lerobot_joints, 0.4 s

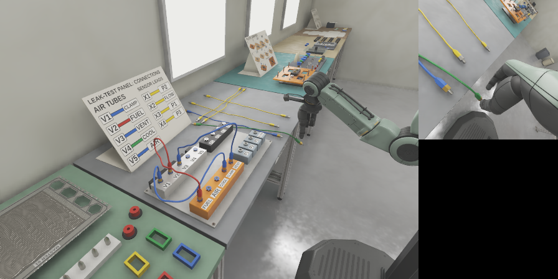R joints 11 -1 117 -27 -107 56, 449 -147 870, -9 16 -98, 18 -97 -18, 17, tips 19 31 149, 20 82 150, 8 52 89, -13 48 80. Torso joints 692. Base. Camera 322 808 1410, 45 -70 -55, -85 -53 -2
{"j1.pos": 11.3, "j2.pos": -0.6, "j3.pos": 117.2, "j4.pos": -27.1, "j5.pos": -107.0, "j6.pos": 56.4, "grip.pos": 15, "thumb_x.pos": 19.2, "thumb_y.pos": 31.0, "thumb_z.pos": 148.9, "index_x.pos": 20.3, "index_y.pos": 81.9, "index_z.pos": 150.1, "middle_x.pos": 8.0, "middle_y.pos": 52.0, "middle_z.pos": 89.3, "ring_x.pos": -13.4, "ring_y.pos": 48.4, "ring_z.pos": 79.6, "t1.pos": 692.4, "forward.pos": 0.0, "left.pos": 0.0, "turn_left.pos": 0.0}

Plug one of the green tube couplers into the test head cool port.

{"j1.pos": 11.5, "j2.pos": -0.5, "j3.pos": 117.3, "j4.pos": -26.7, "j5.pos": -107.2, "j6.pos": 55.9, "grip.pos": 15, "thumb_x.pos": 19.4, "thumb_y.pos": 30.9, "thumb_z.pos": 148.9, "index_x.pos": 20.3, "index_y.pos": 81.0, "index_z.pos": 150.1, "middle_x.pos": 7.9, "middle_y.pos": 52.1, "middle_z.pos": 89.6, "ring_x.pos": -13.4, "ring_y.pos": 48.4, "ring_z.pos": 79.7, "t1.pos": 692.4, "forward.pos": 0.0, "left.pos": 0.0, "turn_left.pos": 0.0}
